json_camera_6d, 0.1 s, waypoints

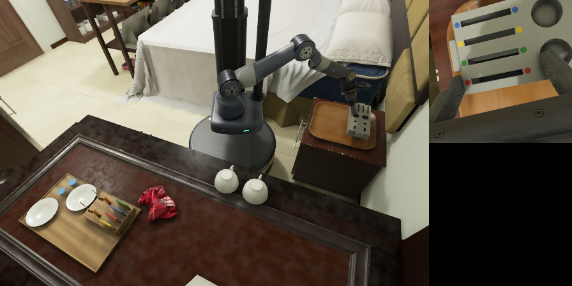R 807 -208 1294, 52 67 52, -36 73 -58, 95. Base. Camera 996, -8 -65 -75
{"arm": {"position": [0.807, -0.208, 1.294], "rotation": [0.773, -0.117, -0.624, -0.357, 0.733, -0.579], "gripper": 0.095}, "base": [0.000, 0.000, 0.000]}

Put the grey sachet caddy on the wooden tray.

{"arm": {"position": [0.813, -0.182, 1.330], "rotation": [0.770, -0.129, -0.625, -0.354, 0.729, -0.586], "gripper": 0.086}, "base": [0.000, 0.000, 0.000]}
